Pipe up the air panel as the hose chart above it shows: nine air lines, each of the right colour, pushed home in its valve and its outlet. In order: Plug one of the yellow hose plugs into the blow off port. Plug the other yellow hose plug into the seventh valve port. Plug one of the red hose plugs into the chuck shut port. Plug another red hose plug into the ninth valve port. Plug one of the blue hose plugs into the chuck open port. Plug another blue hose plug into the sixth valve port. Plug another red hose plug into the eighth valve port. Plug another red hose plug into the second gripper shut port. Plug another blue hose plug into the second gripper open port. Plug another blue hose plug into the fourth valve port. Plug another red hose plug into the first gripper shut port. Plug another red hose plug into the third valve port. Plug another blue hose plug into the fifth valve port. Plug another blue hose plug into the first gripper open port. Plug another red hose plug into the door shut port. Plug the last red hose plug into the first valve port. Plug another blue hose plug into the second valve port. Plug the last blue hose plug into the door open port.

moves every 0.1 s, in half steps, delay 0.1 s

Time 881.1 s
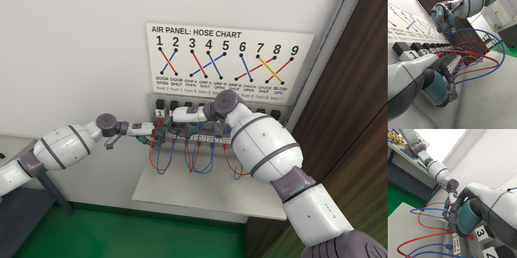C539 R488616384473593523408468522000t525544633i527571636m509556578e568593268 L467651404560579512421561497000t527453633i528436635m509445587e342627316

L497502512t498502500i499494500m500500504
L497502508t497505500i498490500m500500506
L496500502t497506500i498490500
R500502504 L494496499t497507501i498490502
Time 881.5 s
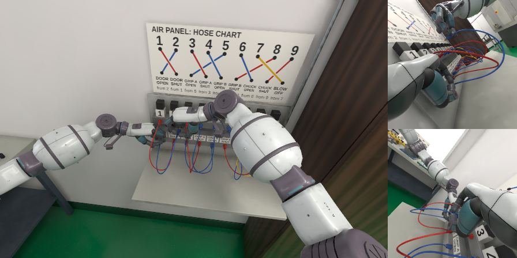C539 R489617384473593523408468522000t525544633i527571636m509556578e568593268 L467651405560579512421561497000t527454633i527430634m509445591e341626316

R495498509 L487488493t496506501i499496501
R486494516 L479480488t499502500i500500501
R477492529 L460474486t500499500i500501500
R470494539 L444476482
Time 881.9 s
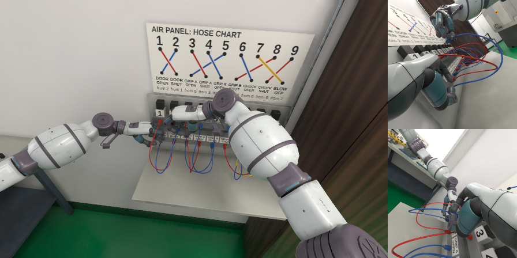C539 R487616387472593523408467522000t525544633i527571636m509556578e567593270 L464649403560579512421561497005t523460633i526424636m509445593e338624315

R471504543498498500500 L427482474
R475512543496498498500e452486539 L419490461e425466458
R484522538494498499500e456488535 L416496447
R490526535494500501500e455494531 L419496436
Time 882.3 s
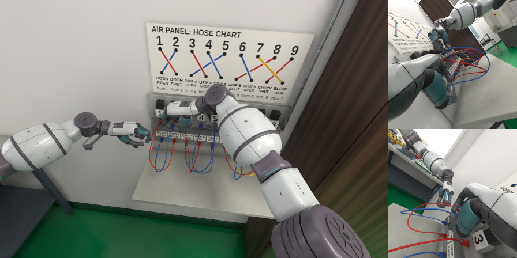C539 R481618396472594520408468522000t525544633i527571636m509556578e557591277 L448645397560579512421561497003t524459633i526424636m509445593e326619308

R495532529494500501500 L430500431498496504500
R495530525494498501500 L446500433499492506500e422426450
R496522521 L473504439497484510500e432402471
R498516514498500498500 L496508448496478515500
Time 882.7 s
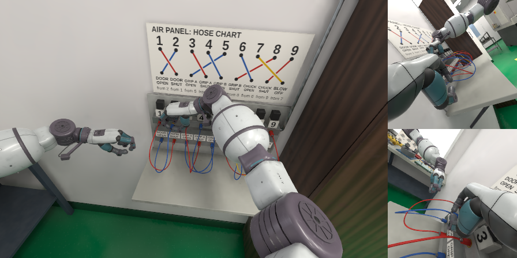C539 R480624401471594515408468522000t525544633i527571636m509556578e548590283 L435645383557581515419558493003t524458633i526424636m509445593e308607297

R501508508498500498500 L512508458494478515500
L515502470495480513500
L514502476497484510500e494426519
L512502481499484510500e500440518
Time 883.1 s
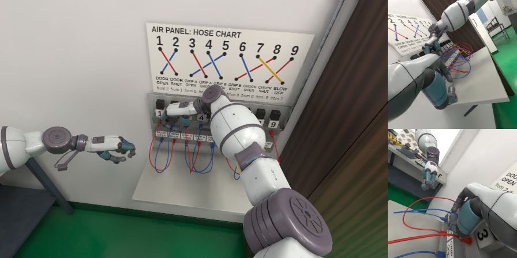C539 R480625403471595514408469522000t525544633i527571636m509556578e545590285 L436647375546587519416549478003t524458633i526424636m509445593e301585297

L510504481499486508500
L508500485499490506500
L506502485497492506500
L508502485497492506500
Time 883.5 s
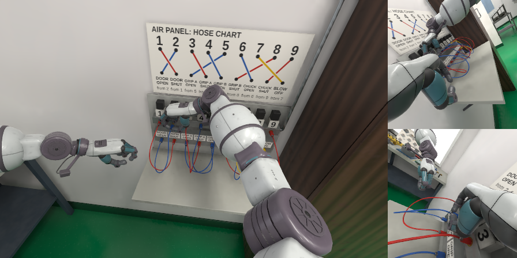C539 R480625403471595514408469522000t525544633i527571636m509556578e545590285 L438648372539590522415544470003t524458633i526424636m509445593e301576300

L508502485499490506500
R500500500 L509502487499490506500
L507502487499490506500
L512504481497484510500
